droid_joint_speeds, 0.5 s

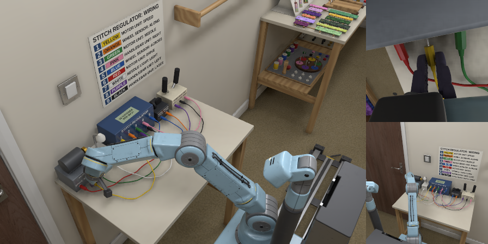R joints -26 37 9 71 -38 66 23, 634 306 881, 34 0 -94, 0 -100 0, 12. Torso joints 310. Base. Camera -134 749 1939, 44 -59 -67, -80 -59 -1

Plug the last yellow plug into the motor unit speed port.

[0.01, 0.04, 0.00, -0.07, 0.00, 0.03, -0.04, 1.00, 0.000, 0.000, 0.000, 0.000]
